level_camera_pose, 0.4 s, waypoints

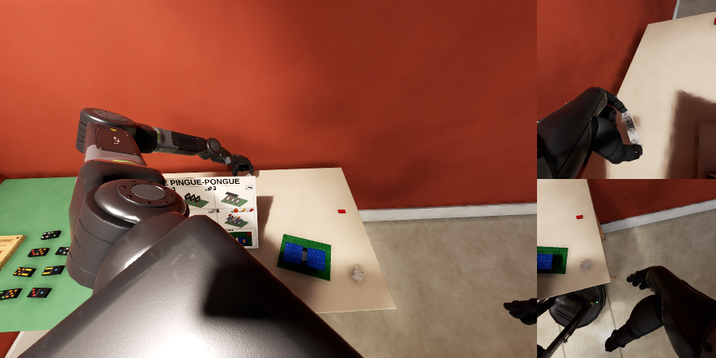R 472 413 -24, -59 77 -25, 46 57 67, 96, tips 15 -12 123, 21 106 124, 4 106 125, -13 107 122, -28 104 102. L -110 652 522, 14 97 -22, -74 -4 -67, 39, tips 15 -8 124, 15 -80 125, 6 -44 63, -10 -41 57, -21 -41 51. Base. Head 40 52. Camera 722, 0 79 61, 100 0 0
R618603244441577475546557567096t500500500i500500500m500500500r500500500l500500500 L473663381514597478426496433039t500500500i500500500m500500500r500500500l500500500 B500500500 E500500

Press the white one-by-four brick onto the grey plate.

R618603244441577475546558567096 L476647380513596476427493432024t503466493i504533492m500499499r499497498
